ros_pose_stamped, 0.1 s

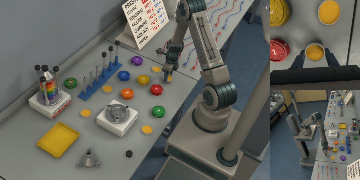R 397 -286 30, 0 0 -100, 0 -100 0, 54. Base. Camera -51 996 1249, 32 -63 -71, -85 -52 8
pose: {position: {x: 0.3969, y: -0.2862, z: 0.0299}, orientation: {x: 1.000, y: 0.002, z: -0.001, w: 0.002}}
gripper: {position: 0.0537}
base: {forward: 0.0000, left: 0.0000, turn_left: 0.000}

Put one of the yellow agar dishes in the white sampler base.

pose: {position: {x: 0.3969, y: -0.2862, z: 0.0568}, orientation: {x: 1.000, y: 0.002, z: -0.001, w: 0.001}}
gripper: {position: 0.0497}
